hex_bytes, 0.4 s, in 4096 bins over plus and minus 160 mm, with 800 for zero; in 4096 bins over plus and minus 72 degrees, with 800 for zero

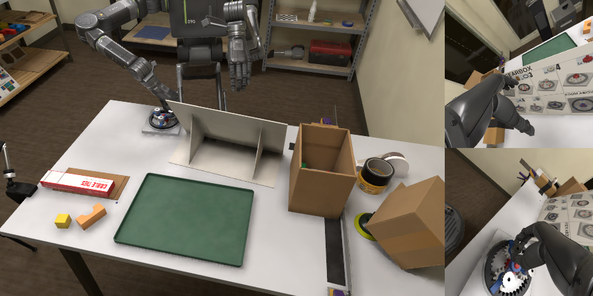R -210 807 1122, -2 100 0, 99 2 -17, 16, tips 16 32 124, 24 64 125, 6 63 124, -10 42 57, -22 41 51. L 49 566 980, 0 100 0, -11 0 99, 96, tips 15 12 123, 21 -106 124, 4 -106 125, -13 -107 122, -28 -104 102. Base. Camera 871, 1 67 74, 100 -2 0

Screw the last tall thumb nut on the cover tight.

80D80A7FF8017FEC56FE47F07F780C800800800801802802800800800800800800800800800800800800000800800800800800800800800800800800800800800800800800800
